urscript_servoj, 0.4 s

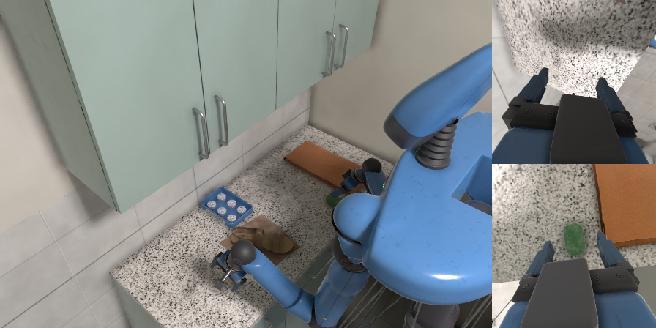R joints 31 -11 127 16 -89 -28, 428 -354 994, 52 0 -86, 1 -100 0, 84. L joints 20 2 131 7 -111 -106, 457 323 1068, 40 2 -92, -92 0 -40, 94. Torso joints 776. Camera -166 847 2271, 52 -54 -66, -74 -68 -3
servoj([0.5414, -0.1848, 2.2128, 0.2728, -1.5522, -0.4922]) # right
rq_move(26) # right
servoj([0.3453, 0.0363, 2.2950, 0.1265, -1.9336, -1.8452]) # left
rq_move(0) # left
set_torso([0.776])

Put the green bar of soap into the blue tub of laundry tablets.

servoj([0.5272, -0.1976, 2.0499, 0.2675, -1.3783, -0.5187]) # right
